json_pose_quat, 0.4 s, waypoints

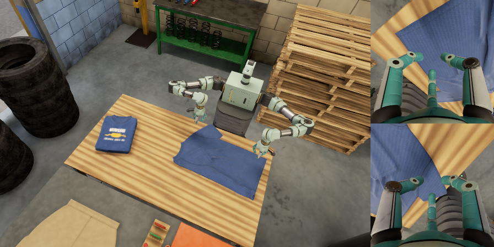R 371 -244 167, 8 0 -100, -100 -3 -8, 42, tips 0 -28 146, 25 14 146, -25 14 146. L 463 280 148, 7 0 -100, 100 0 7, 41, tips 0 29 147, 25 -15 147, -25 -14 147. Base. Camera 1472 62 1604, -57 -21 -80, -40 91 4
{"right": {"position": [0.371, -0.244, 0.167], "rotation": [0.029, -0.718, 0.695, -0.027], "gripper": 0.042, "thumb": [0.000, -0.028, 0.146], "index": [0.025, 0.014, 0.146], "middle": [-0.025, 0.014, 0.146]}, "left": {"position": [0.463, 0.280, 0.148], "rotation": [0.026, 0.707, 0.706, 0.026], "gripper": 0.041, "thumb": [0.000, 0.029, 0.147], "index": [0.025, -0.015, 0.147], "middle": [-0.025, -0.014, 0.147]}, "base": [0.000, 0.000, 0.000]}

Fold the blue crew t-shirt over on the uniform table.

{"right": {"position": [0.347, -0.240, 0.170], "rotation": [0.021, -0.716, 0.697, -0.017], "index": [0.026, 0.014, 0.146]}, "left": {"position": [0.446, 0.277, 0.151], "rotation": [0.019, 0.707, 0.707, 0.017], "thumb": [0.000, 0.028, 0.147], "index": [0.025, -0.014, 0.147], "middle": [-0.024, -0.014, 0.147]}}
